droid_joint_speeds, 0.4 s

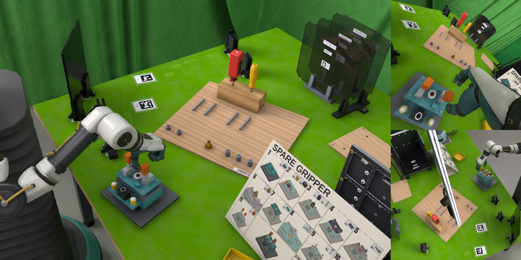R joints 5 32 119 42 -82 -7, 444 -296 183, 0 0 -100, 91 42 0, 55, tips 15 11 125, 24 82 126, 6 81 125, -10 40 66, -21 39 60. Torso joints 405. Base. Camera 209 -1162 1088, 31 69 -66, 92 -38 3

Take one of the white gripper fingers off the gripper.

[-0.08, -0.19, -0.23, -0.14, 0.20, -0.23, 0.53, 0.000, 0.012, 0.000, 0.000, -0.011, 0.000, 0.002, -0.011, 0.000, 0.000, 0.000, 0.000, 0.000, 0.000, 0.000, 0.000, 0.000, 0.000, 0.000]
